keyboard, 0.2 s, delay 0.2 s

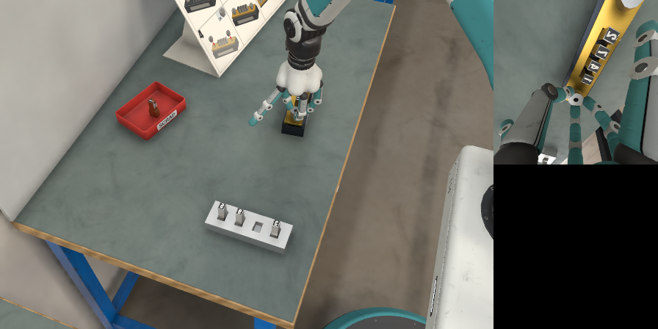R 116 861 824, 0 100 0, 72 0 -70, 22, tips 0 -18 148, 112 -36 130, 13 15 149, -12 15 149, -113 -37 129. Base. Camera 1783, 0 80 61, 100 0 0

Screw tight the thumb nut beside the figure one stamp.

> q2 x1 thumb 0 -3 1 middle 2 -1 1 ring -3 1 1
